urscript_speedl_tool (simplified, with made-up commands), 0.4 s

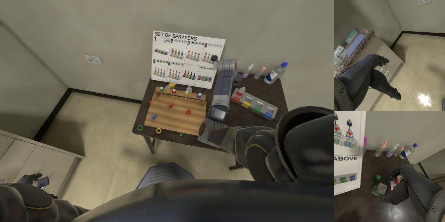R 353 635 519, 0 100 0, 86 0 52, 52, tips 15 14 125, 24 80 126, 6 80 125, -10 40 66, -22 39 60. L -452 578 -13, 0 100 0, 79 0 -61, 96, tips 15 12 123, 21 -106 124, 4 -106 125, -13 -107 122, -28 -104 102. Base. Camera 742, 0 88 47, 100 0 0

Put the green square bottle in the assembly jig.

right: speedl(in_tool([0.002, -0.003, 0.082, 0.00, 0.00, 0.00]), a=5)
right: rq_move(117)
right: set_thumb([0.000, 0.000, 0.000])
right: set_index([0.000, 0.000, 0.000])
right: set_middle([0.000, 0.000, 0.000])
right: set_ring([0.000, 0.000, 0.000])
right: set_little([0.000, 0.000, 0.000])
left: speedl(in_tool([0.000, 0.000, 0.000, 0.00, 0.00, 0.00]), a=5)
left: rq_move(0)
left: set_thumb([0.000, 0.000, 0.000])
left: set_index([0.000, 0.000, 0.000])
left: set_middle([0.000, 0.000, 0.000])
left: set_ring([0.000, 0.000, 0.000])
left: set_little([0.000, 0.000, 0.000])
set_base([0.000, 0.000, 0.000])
